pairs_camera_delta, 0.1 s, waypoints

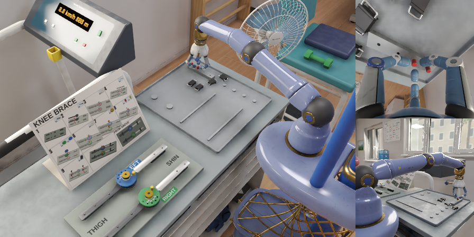R 103 -266 1788, -4 67 74, -76 -50 41, 23, tips 0 -19 133, 17 10 132, -17 10 132. Base. Camera 1138, 1 -69 -72

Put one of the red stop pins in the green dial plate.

position x=+0 y=+2 z=+2 rotation rx=-0.2 ry=+0.2 rz=-0.2 grip=-3 thumb thumb_x=+0 thumb_y=+0 thumb_z=+0 index index_x=-1 index_y=-1 index_z=+0 middle middle_x=+1 middle_y=-1 middle_z=+0 | base forward=+0 left=+0 turn_left=+0.0
